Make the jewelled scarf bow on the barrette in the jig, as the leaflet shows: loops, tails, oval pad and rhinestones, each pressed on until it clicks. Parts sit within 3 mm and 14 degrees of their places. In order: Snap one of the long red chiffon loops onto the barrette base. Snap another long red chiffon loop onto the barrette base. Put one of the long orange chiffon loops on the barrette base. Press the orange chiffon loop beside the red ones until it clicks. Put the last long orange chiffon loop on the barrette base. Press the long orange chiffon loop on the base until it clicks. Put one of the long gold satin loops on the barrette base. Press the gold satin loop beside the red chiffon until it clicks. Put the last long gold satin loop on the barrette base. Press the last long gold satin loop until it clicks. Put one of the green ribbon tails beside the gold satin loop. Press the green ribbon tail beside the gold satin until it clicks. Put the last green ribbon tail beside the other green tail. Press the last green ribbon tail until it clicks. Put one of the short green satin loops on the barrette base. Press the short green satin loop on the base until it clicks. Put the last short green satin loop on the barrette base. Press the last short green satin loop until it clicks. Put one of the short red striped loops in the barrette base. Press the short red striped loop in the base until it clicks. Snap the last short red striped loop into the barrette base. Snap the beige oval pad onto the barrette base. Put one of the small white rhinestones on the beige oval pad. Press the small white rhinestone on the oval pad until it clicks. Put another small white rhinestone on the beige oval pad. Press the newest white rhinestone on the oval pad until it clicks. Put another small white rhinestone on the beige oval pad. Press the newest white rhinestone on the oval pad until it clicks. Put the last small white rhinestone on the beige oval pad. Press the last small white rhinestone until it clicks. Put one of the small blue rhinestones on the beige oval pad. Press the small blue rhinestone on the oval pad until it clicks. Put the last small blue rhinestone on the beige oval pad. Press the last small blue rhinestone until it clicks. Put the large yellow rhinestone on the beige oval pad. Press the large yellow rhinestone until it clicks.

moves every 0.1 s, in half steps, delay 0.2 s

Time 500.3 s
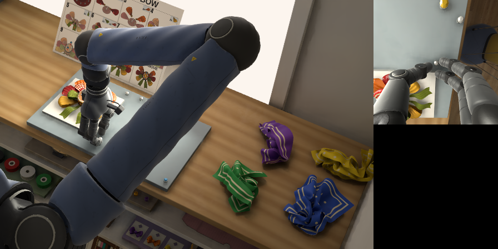C547 R467840562499600498452498412009t500481677i515516678m485509672e547702509

Ri500497499m500498500
Ri500497499
hold
Ri500497500m500498501
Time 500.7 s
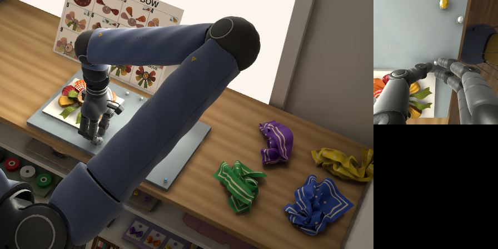C547 R467840562499600498452498412006t500481677i515513677m485507672e547702509

Ri500497499m500498500
Rm500498500
Ri500497499m500498500
hold
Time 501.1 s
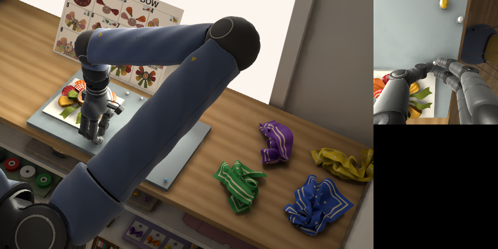C547 R467840562499600498452498412004t500481677i515510676m485506672e547702509

Rt500501500i500498500
Ri500498499m500498500
hold
hold
